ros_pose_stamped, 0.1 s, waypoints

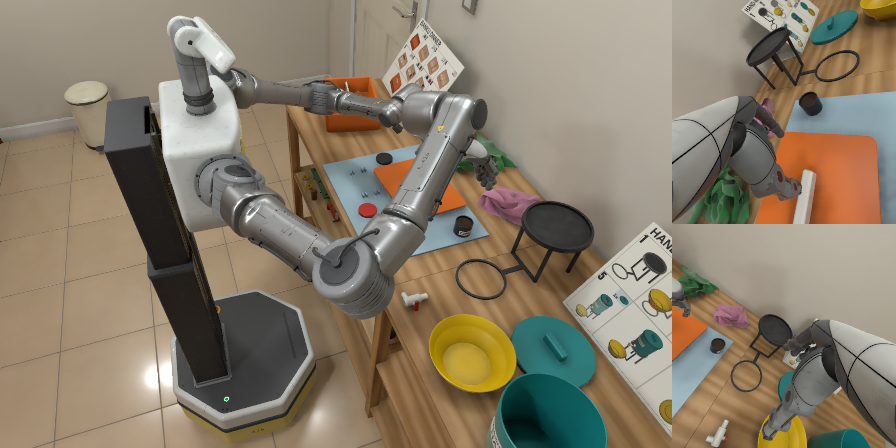R 553 -332 1241, 0 0 -100, 100 0 0, 104, tips 9 -10 133, 25 112 135, 7 113 135, -11 113 131. L 685 -2 982, -1 1 -100, -70 71 1, 46, tips 12 -8 134, 16 -93 136, 7 -47 80, -11 -43 71. Base. Camera 83 -1002 1919, 20 66 -72, 96 -28 0
right_pose: {position: {x: 0.5535, y: -0.3321, z: 1.2406}, orientation: {x: -0.707, y: -0.707, z: 0.002, w: 0.000}}
right_gripper: {position: 0.1037}
right_thumb: {thumb_x: 0.0088, thumb_y: -0.0099, thumb_z: 0.1331}
right_index: {index_x: 0.0249, index_y: 0.1122, index_z: 0.1349}
right_middle: {middle_x: 0.0065, middle_y: 0.1127, middle_z: 0.1353}
right_ring: {ring_x: -0.0114, ring_y: 0.1131, ring_z: 0.1313}
left_pose: {position: {x: 0.6849, y: -0.0017, z: 0.9817}, orientation: {x: 0.378, y: -0.926, z: -0.004, w: 0.003}}
left_gripper: {position: 0.0457}
left_thumb: {thumb_x: 0.0117, thumb_y: -0.0083, thumb_z: 0.1339}
left_index: {index_x: 0.0160, index_y: -0.0933, index_z: 0.1357}
left_middle: {middle_x: 0.0069, middle_y: -0.0471, middle_z: 0.0800}
left_ring: {ring_x: -0.0106, ring_y: -0.0431, ring_z: 0.0710}
base: {forward: 0.0000, left: 0.0000, turn_left: 0.000}

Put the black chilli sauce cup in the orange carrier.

right_pose: {position: {x: 0.5534, y: -0.3321, z: 1.2407}, orientation: {x: -0.707, y: -0.707, z: 0.001, w: 0.000}}
left_pose: {position: {x: 0.7011, y: -0.0537, z: 0.9806}, orientation: {x: 0.368, y: -0.930, z: -0.001, w: -0.004}}
left_gripper: {position: 0.0458}
left_thumb: {thumb_x: 0.0120, thumb_y: -0.0085, thumb_z: 0.1339}
left_index: {index_x: 0.0160, index_y: -0.0935, index_z: 0.1356}
left_middle: {middle_x: 0.0069, middle_y: -0.0472, middle_z: 0.0786}
left_ring: {ring_x: -0.0106, ring_y: -0.0431, ring_z: 0.0711}
base: {forward: 0.0001, left: -0.0001, turn_left: 0.000}
